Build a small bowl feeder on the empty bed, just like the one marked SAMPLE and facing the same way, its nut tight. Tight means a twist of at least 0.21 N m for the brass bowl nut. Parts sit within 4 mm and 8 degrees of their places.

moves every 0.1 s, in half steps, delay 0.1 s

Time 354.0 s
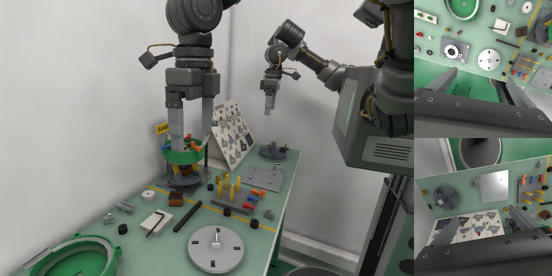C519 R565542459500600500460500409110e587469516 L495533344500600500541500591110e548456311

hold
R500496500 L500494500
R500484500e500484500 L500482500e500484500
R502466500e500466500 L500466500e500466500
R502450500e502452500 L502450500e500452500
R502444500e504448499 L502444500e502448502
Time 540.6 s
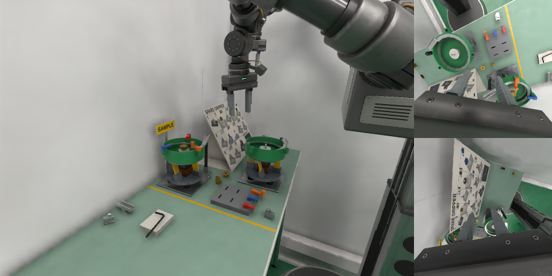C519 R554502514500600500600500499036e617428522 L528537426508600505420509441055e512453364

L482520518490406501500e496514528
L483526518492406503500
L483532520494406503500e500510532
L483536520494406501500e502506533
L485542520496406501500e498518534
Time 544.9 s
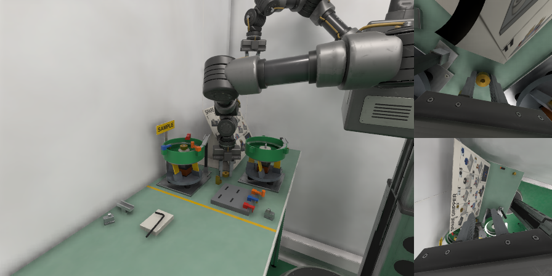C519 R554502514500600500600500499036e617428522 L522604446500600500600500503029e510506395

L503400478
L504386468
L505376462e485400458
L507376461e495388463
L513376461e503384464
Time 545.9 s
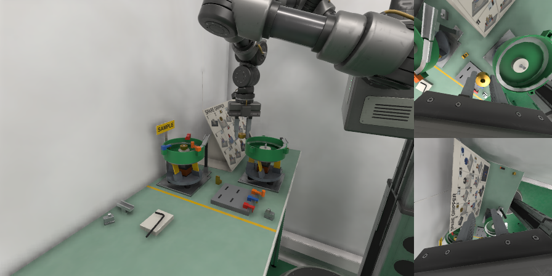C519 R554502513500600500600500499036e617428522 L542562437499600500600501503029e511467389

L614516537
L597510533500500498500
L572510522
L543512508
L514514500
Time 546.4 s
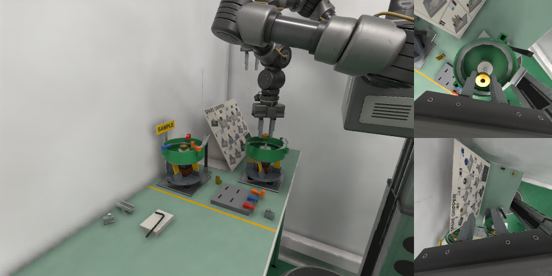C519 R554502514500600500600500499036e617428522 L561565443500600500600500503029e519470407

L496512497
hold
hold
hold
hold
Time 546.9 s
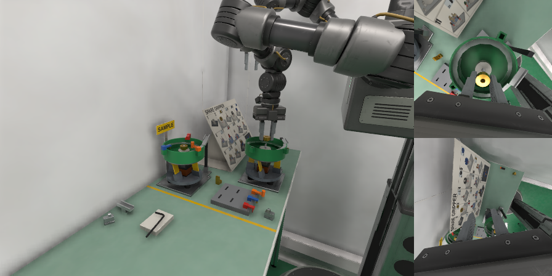C519 R554502514500600500600500499036e617428522 L560567443500600500600500503029e518472407

L502506502
L499514504
L499518504
L500516502
L502512502
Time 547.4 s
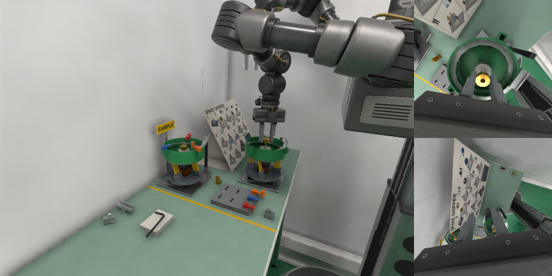C519 R554502514500600500600500499036e617428522 L560570444500600500600500503029e518474408

L502510500
L500506500
hold
hold
hold
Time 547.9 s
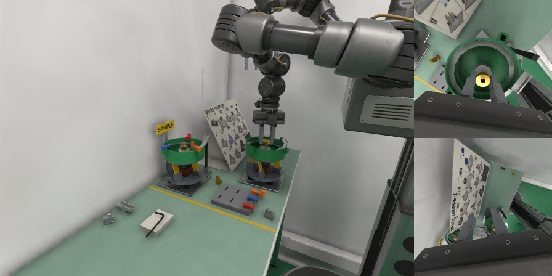C519 R554502514500600500600500499036e617428522 L560571444500600500600500503029e518476408

hold
L500506500
L500514500
hold
hold
L500500498
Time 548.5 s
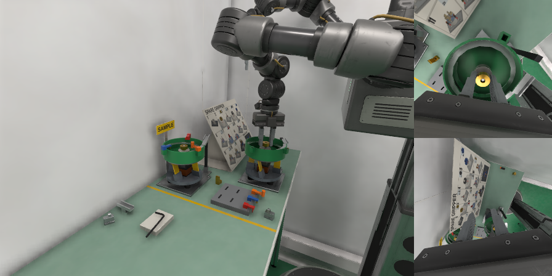C519 R554502514500600500600500499036e617428522 L560573444500600500600500503029e518477409

hold
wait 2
L500500500500548500500e507488505
L500498500500594502500
L500498500500622502500
L500498500500622500500
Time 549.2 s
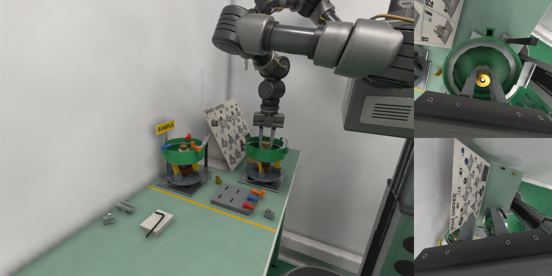C519 R554502514500600500600500499036e617428522 L560573444500600500584500445029e519476410

L500498502500624500500
L500498502500622500500e504488503
L498498502500624500500
L498498502500624500500
L498498502500624500500e506486503
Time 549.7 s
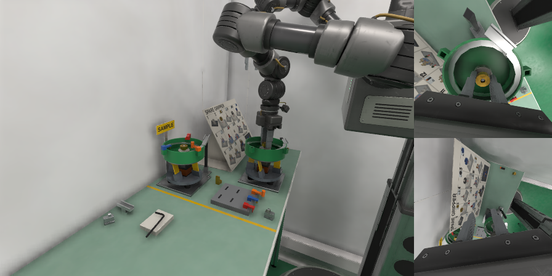C519 R554502513500600500600500499036e617428522 L560573444500600500494500400029e519474410

L500498502500624500500
L500498502502624500500
L500498502502624500500e506486503
L497498504502626500500
L499496504502624502500
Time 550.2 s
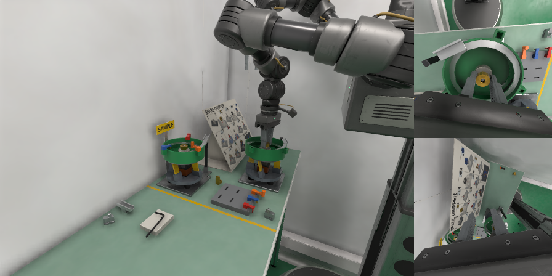C519 R554502513500600500600500499036e617428522 L560574444501600500410500456029e521471411

L499496504502624500500
L499496504502624500500e506484501
L500496502500624500500
L500496502500622500500
L499496504500622500500
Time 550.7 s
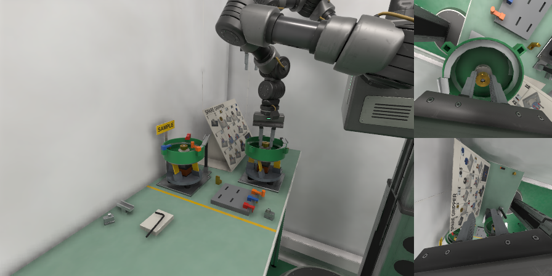C519 R554502514500600500600500499036e617428522 L560574444500600499417500556029e522469411

L499496504500624500500e509484505
L502496502502624500500
L502496502502624500500
L502496502500624500500
L502496502500626500500e508484503
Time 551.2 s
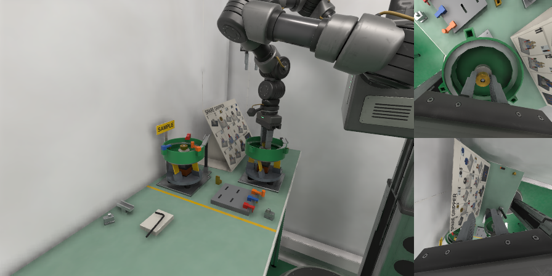C519 R554502514500600500600500499036e617428522 L560574444500600500498500600029e523467412

L502496500500624500500
L502496500500616500500
L500496500500576500500
L500496500500534500500
hold
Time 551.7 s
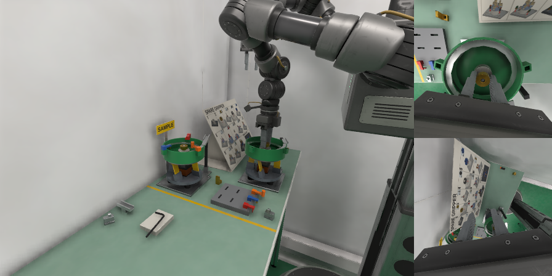C519 R554502514500600500600500499036e617428522 L560574444500600500568500574029e524465413

hold
hold
L500496500500500500515
L500496500500500500512
hold
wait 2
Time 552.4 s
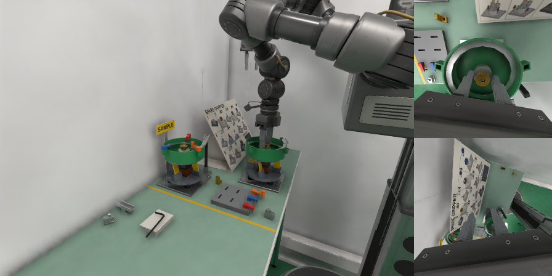C519 R554502514500600500600500499036e617428522 L560573444500600500568500574041e524465413

hold
L500500498500474500500
L502498498500426500500e500500500
L502498498500388500500
L502500500500374500500
L500500500500372500500e494510497
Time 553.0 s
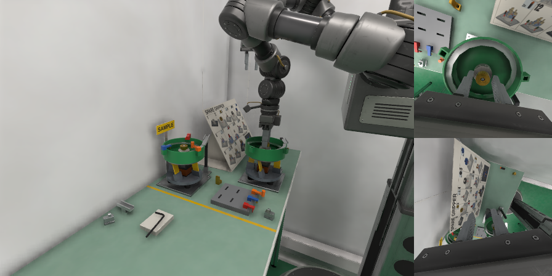C519 R554502514500600500600500499036e617428522 L560573444500600500522500597041e523466412

L498500502500370500500
L498500500500370500500
L500500500500372500500e493510495
L502498500500374500500
L500498500500372502500
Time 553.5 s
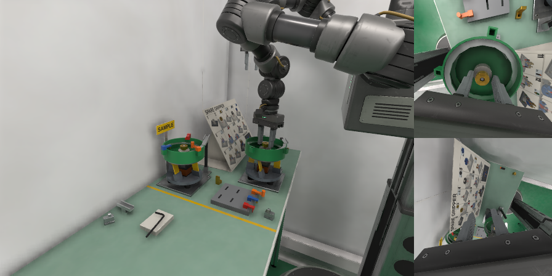C519 R554502514500600500600500499036e617428522 L560573444500600500423500564041e522468411

L500500498500372500500e496508497
L500500500500372500500
L500500500500370500500
L502500500500370500500
L500500498500370500500e496508497
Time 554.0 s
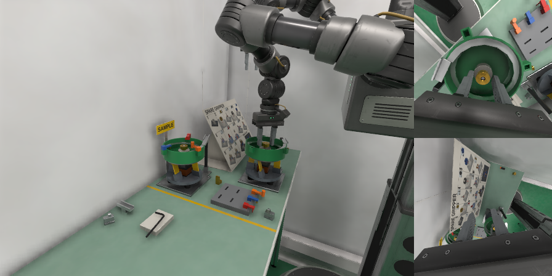C519 R554502514500600500600500499036e617428522 L560573444500600500408500462041e521471410

L500500500500372500500
L500500500500372502500
L502500500500370500500
L502500500500370500500e498508500
L500500500500372500500
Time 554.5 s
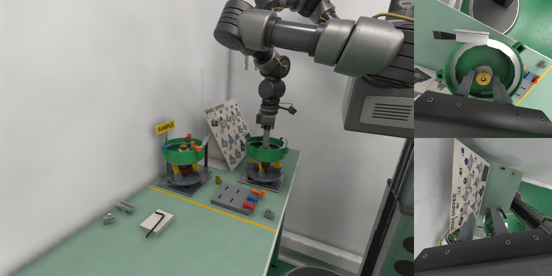C519 R554502514500600500600500499036e617428522 L560573444500600500503500400041e520474410

L500500500500372500500
L500500498500372500500e498508500
L498500498500370500500
L500500500500372500500
L500500500500374498500
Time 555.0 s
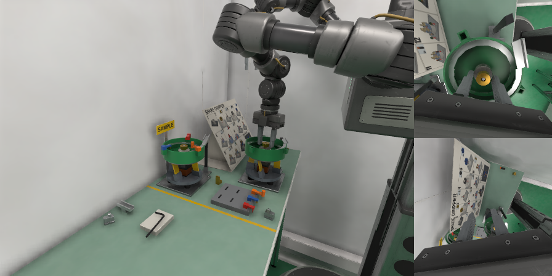C519 R554502514500600500600500499036e617428522 L560573444500600500585501448041e519476410

L500500500500374500500e498506500
L500500500500398500500
L502500500500444500500
hold
hold
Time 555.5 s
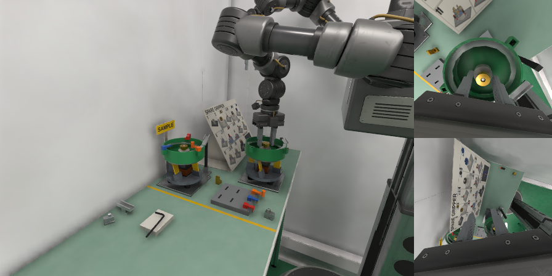C519 R554502514500600500600500499036e617428522 L560573444500600500597500524041e518477409

hold
L500500500500502500460
hold
hold
hold
hold
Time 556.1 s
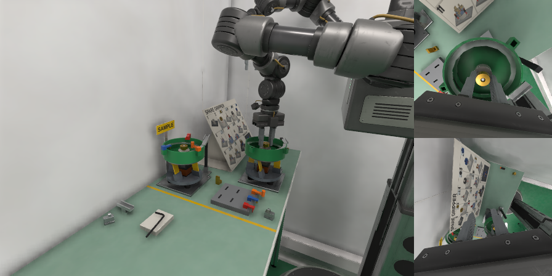C519 R554502514500600500600500499036e617428522 L560573444500600500597500523029e518477409

hold
L500500500500526500500
L500500500500572500500
L500500500500610500500e502490500
L498500500500626500500
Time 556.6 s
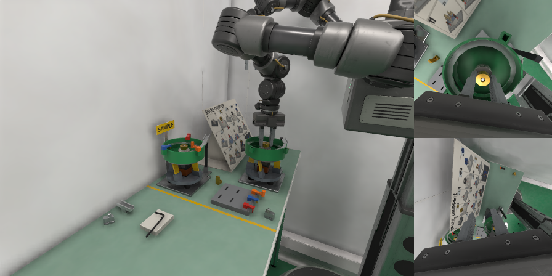C519 R554502514500600500600500499036e617428522 L560573444500600500596500472029e519477409

L498500500500628500500
L498500500500628500500e506486503
L498500502500628500500
L496500501500628502500
L496500501500628502500
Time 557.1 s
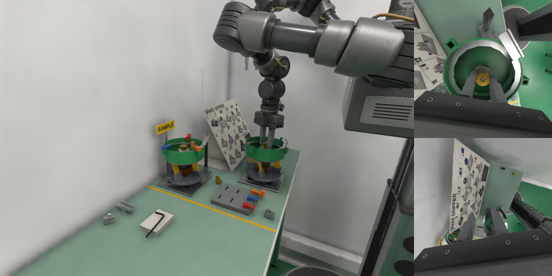C519 R554502513500600500600500499036e617428522 L560573444500600500519500402029e520474410

L496500501500626500500e506486503
L496500501502628500500
L498500502502628500500
L500500502502630500500
L498500502502630500500e506488503
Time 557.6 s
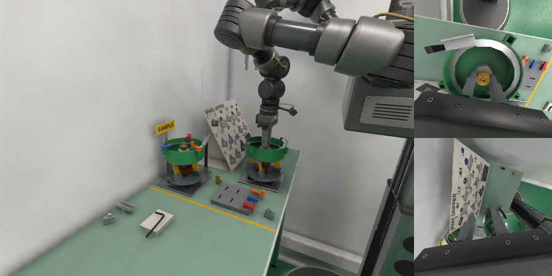C519 R554502514500600500600500499036e617428522 L560573444500600500422500438029e521472411

L498500502502628500500
L500500502502628500500
L500500502502628500500
L500500502500628500500e507490505
L500500502500628500500
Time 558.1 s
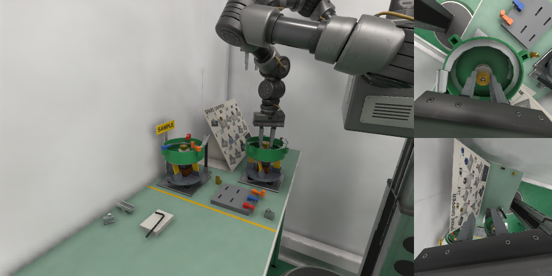C519 R554502513500600500600500499036e617428522 L560573444500600500405500531029e522469411

L500502502500628500500e506486503
L500502502500628500500
L500502502500630500500
L500502502500628500500
L500502502500628500500e507488505
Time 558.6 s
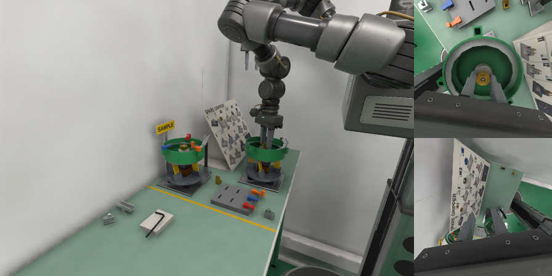C519 R554502513500600500600500499036e617428522 L560573444500600500494500600029e523467412

L500502500500628500500
L500502502500630500500
L500500502500604500500
L500500502500554500500
hold
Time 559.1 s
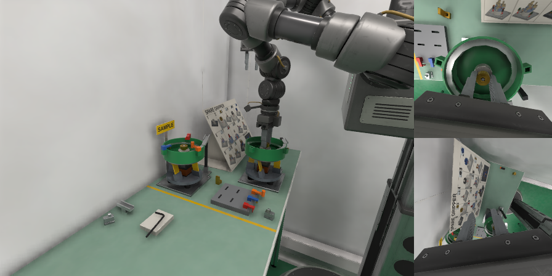C519 R554502513500600500600500499036e617428522 L560573444500600500567500574029e524465413

L500500502500502500500
hold
hold
L500500500502498500514
L500500500500498500513
L500500502500500500500
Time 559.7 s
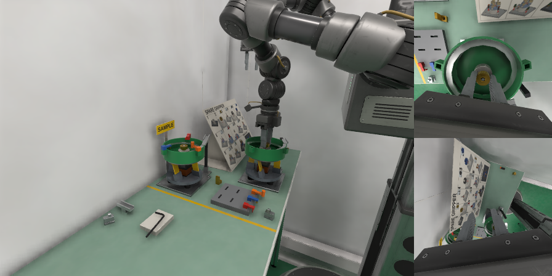C519 R554502514500600500600500499036e617428522 L560573444500600500567500574038e524465413

hold
L502500500500492500500e504496503
L502500498500450500500e500498500
L500500498500406500500
L500500498500378500500
